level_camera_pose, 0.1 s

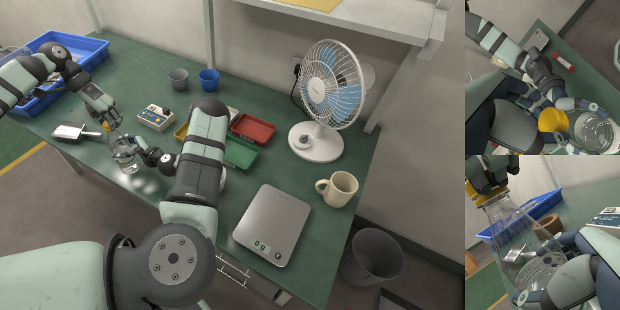R -360 617 520, -98 20 -8, -9 0 100, 50, tips 14 10 104, 19 72 105, 4 73 105, -10 74 102. L -353 511 521, 0 100 0, -90 0 44, 28, tips 13 -16 105, 18 -57 106, 4 -57 106, -10 -55 102. Camera 1485, 1 78 63, 100 -1 0
R410654380402520492491500600050t500500500i500500500m500500500r500500500 L412628380500600500410500544028t500500500i500500500m500500500r500500500

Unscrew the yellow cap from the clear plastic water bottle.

R410655380403521492491500600035t498534491i499478497m500487498r500494500 L412628380500600500410500544010t502472492i499516495m500505498r500504500
